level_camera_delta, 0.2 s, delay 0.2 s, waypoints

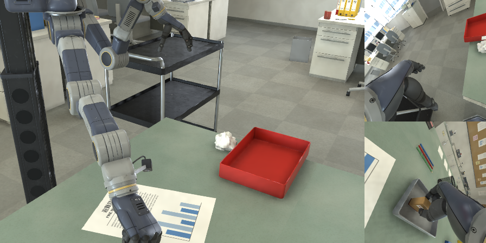R -79 578 526, -22 93 -30, 82 1 -58, 10, tips 15 28 125, 15 62 126, 6 45 63, -10 43 56, -22 42 51. L -19 362 1369, 0 100 0, -97 0 -23, 96, tips 15 12 123, 21 -106 124, 4 -106 125, -13 -107 122, -28 -104 102. Camera 629, 1 44 90, 100 -3 0

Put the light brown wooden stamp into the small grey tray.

R500506499500500500498t500499500i500501500m500500500r500500500l501498501 L500500500500500500500
